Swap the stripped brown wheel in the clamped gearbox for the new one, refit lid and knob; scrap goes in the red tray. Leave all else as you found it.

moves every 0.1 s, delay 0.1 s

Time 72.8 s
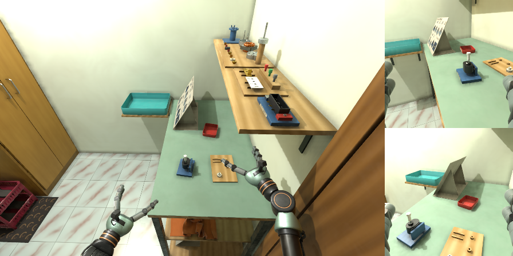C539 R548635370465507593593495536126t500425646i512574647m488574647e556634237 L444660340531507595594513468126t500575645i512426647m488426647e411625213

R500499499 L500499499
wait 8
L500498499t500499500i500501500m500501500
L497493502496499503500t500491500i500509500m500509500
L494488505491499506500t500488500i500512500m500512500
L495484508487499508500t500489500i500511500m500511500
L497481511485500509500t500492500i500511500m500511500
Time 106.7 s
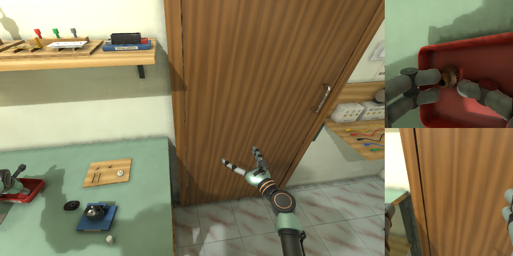C539 R548635370465507593593495536126t500425646i512574647m488574647e557634237 L309668355455580539583554486017t500518629i512483631m488483630e378598269

L500493499
L500482499
L508475500501501501500
L522476502502503502500
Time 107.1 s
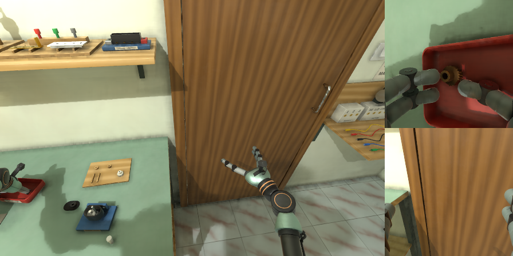C539 R548635370465507593593495536126t500425646i512574647m488574647e557634236 L309665355455580539583554486019t500519630i512483630m488482631e377596267

L537482505502505502500
L549489507502507502500
L556493509501508501500
L555495509500508501500
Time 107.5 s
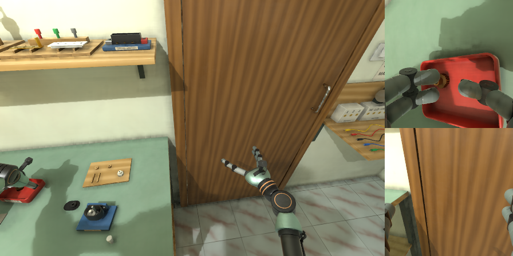C539 R548635370465507593593495536126t500425646i512574647m488574647e557634237 L323658358455577545580557482019t500519630i512483630m488482631e371592258

L555495510498508500500
L554496509497507499500
L556496510495507498500
L556497510493508498500
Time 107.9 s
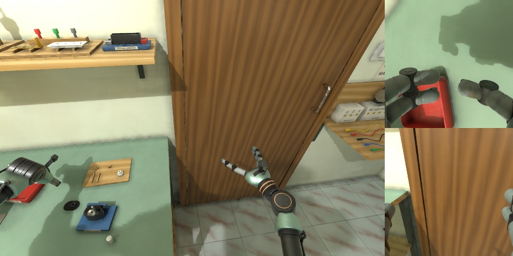C539 R548635370465507593593495536126t500425646i512574647m488574647e557634237 L347657362460578548577557472019t500519630i512483630m488482631e373596256

L556497511491508497500
L556497511490508496500
L555497511488508494500
L555498511486508493500
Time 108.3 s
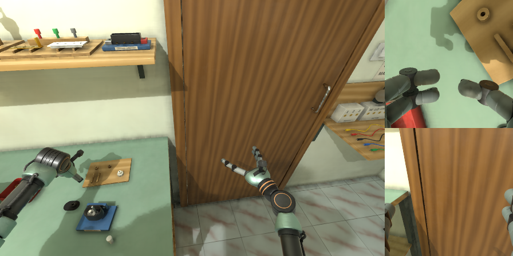C539 R548635370465507593593495536126t500425646i512574647m488574647e556634237 L370656366468585542575549457019t500519630i512483630m488482631e384608263

L554498511485507492500
L552499510485507492500
L549499509485507492500
L545500509485507491500
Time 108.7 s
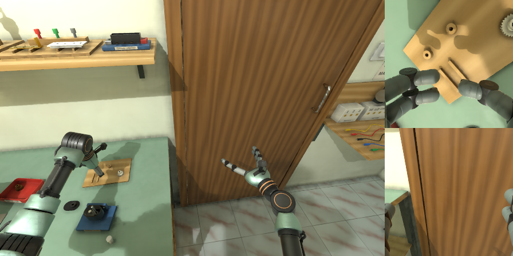C539 R548635370465507593593495536126t500425646i512574647m488574647e556634236 L393656371482595525574530440019t500519630i512483630m488482631e401614278

L540500508486506491500
L533502506488504493500
L521502503492502496500
L510500501497501498500
